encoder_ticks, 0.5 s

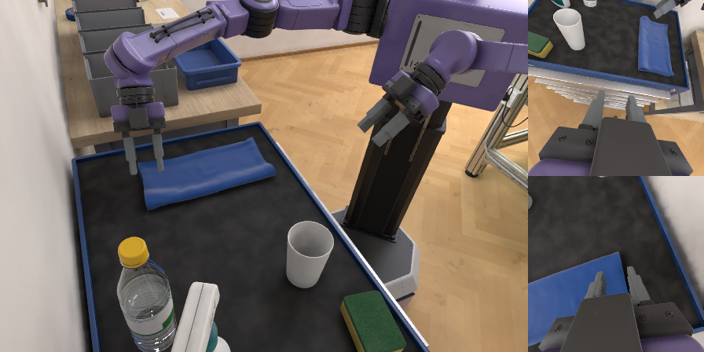R joints 98 51 69 34 -23 -80 -38, 674 -519 1026, 44 32 -84, 59 -81 0, 41. L joints 108 20 83 113 -95 -64 78, 465 -119 1102, 50 -50 -71, -71 -71 0, 40. Torso joints 783. Camera 1131 -127 1533, -70 -22 -67, -36 93 6
3163,2627,2833,2436,1783,1134,1613,41,3281,2278,2992,3337,965,1317,2937,40,783

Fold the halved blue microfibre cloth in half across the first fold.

3105,2629,2838,2428,1804,1188,1551,41,3281,2278,2992,3338,965,1317,2937,40,783
